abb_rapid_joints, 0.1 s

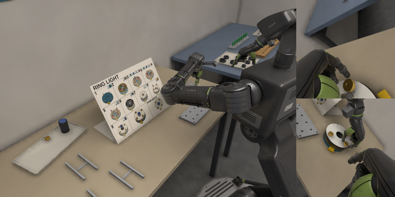R joints 89 85 -66 137 102 -68 10, 328 -231 1040, 0 2 -100, 71 71 1, 72, tips 15 -12 123, 15 105 124, 7 44 75, -10 40 67, -21 39 59. L joints 69 16 -70 92 55 -70 25, 511 -62 909, 0 0 -100, -69 72 0, 15, tips 10 -26 124, 19 -68 125, 7 -45 72, -10 -41 65, -22 -40 58. Torso joints 385. Base. Camera -370 865 1614, 70 -45 -55, -55 -84 -2
T_ROB_R: MoveAbsJ [89.0,85.1,-65.8,137.3,101.8,-68.4,10.0], vmax, fine, tool0;
T_ROB_R: g_MoveTo 71.6;
T_ROB_R: Set_thumb [15.3,-12.0,123.0];
T_ROB_R: Set_index [14.9,105.4,123.6];
T_ROB_R: Set_middle [6.6,43.7,74.9];
T_ROB_R: Set_ring [-10.3,39.9,66.5];
T_ROB_R: Set_little [-21.1,38.7,59.3];
T_ROB_L: MoveAbsJ [69.3,15.6,-69.6,91.9,54.7,-70.4,24.7], vmax, fine, tool0;
T_ROB_L: g_MoveTo 15.0;
T_ROB_L: Set_thumb [10.3,-26.4,124.4];
T_ROB_L: Set_index [19.5,-68.3,125.2];
T_ROB_L: Set_middle [6.6,-44.6,71.5];
T_ROB_L: Set_ring [-10.1,-40.6,64.7];
T_ROB_L: Set_little [-21.5,-40.4,58.0];
Set_torso [385.1];
Set_base [0.0,0.0,0.0];

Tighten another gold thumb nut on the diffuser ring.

T_ROB_R: g_MoveTo 71.7;
T_ROB_R: Set_thumb [15.8,-12.1,122.9];
T_ROB_R: Set_index [14.7,105.7,124.2];
T_ROB_R: Set_middle [6.6,43.7,74.8];
T_ROB_R: Set_ring [-10.4,39.9,66.5];
T_ROB_R: Set_little [-20.9,38.7,59.3];
T_ROB_L: g_MoveTo 10.7;
T_ROB_L: Set_thumb [16.6,-30.6,123.9];
T_ROB_L: Set_index [15.2,-63.2,124.8];
T_ROB_L: Set_middle [6.6,-44.6,71.6];
T_ROB_L: Set_ring [-10.2,-40.6,64.8];
T_ROB_L: Set_little [-21.4,-40.4,58.1];
Set_base [-0.1,0.0,0.0];
